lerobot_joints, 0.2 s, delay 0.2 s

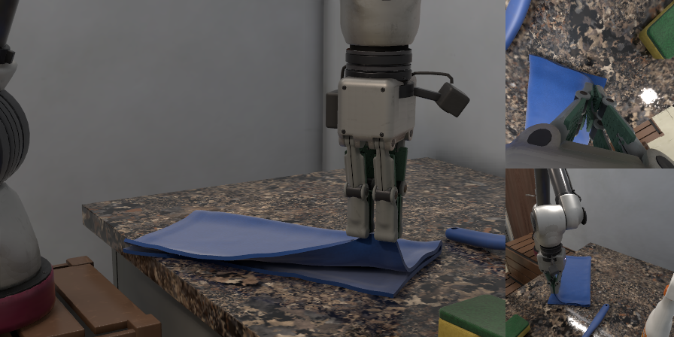R joints 119 13 120 0 47 -152, -9 -432 68, 0 0 -100, -55 83 0, 2. Camera -669 65 308, 86 -46 -22, -48 -88 -1
{"j1.pos": 118.6, "j2.pos": 13.2, "j3.pos": 120.1, "j4.pos": 0.0, "j5.pos": 46.7, "j6.pos": -152.3, "grip.pos": 2}

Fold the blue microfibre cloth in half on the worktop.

{"j1.pos": 119.5, "j2.pos": 15.0, "j3.pos": 120.5, "j4.pos": -0.1, "j5.pos": 44.5, "j6.pos": -153.0, "grip.pos": 0}
